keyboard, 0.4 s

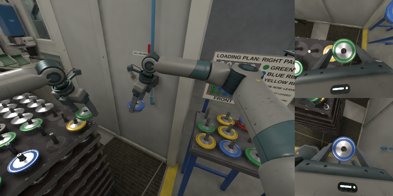R -62 390 550, -31 94 13, 39 0 92, 96. L -310 390 483, 8 94 33, 98 0 -22, 96. Base. Camera 560, 0 53 85, 100 0 0

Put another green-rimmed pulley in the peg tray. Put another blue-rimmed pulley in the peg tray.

R> a1 x10 L> a1 x10 B -21 98 13.7
